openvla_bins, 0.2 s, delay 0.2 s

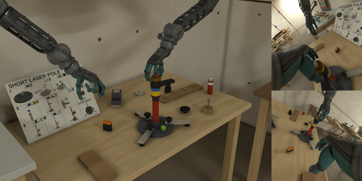R -194 20 1243, 2 91 42, 98 -10 16, 66, tips 15 6 124, 24 87 125, 7 87 125, -10 41 66. L 90 -66 1369, 2 90 44, 72 -31 61, 65, tips 15 -7 124, 24 -86 125, 6 -87 125, -10 -40 66. Base. Camera 805, -2 -91 -42

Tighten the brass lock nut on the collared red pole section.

128 128 128 128 128 128 177 128 128 128 128 128 128 128 128 128 128 128 128 128 128 128 126 124 127 173 128 128 128 128 128 128 128 128 128 128 128 128 128 128 128
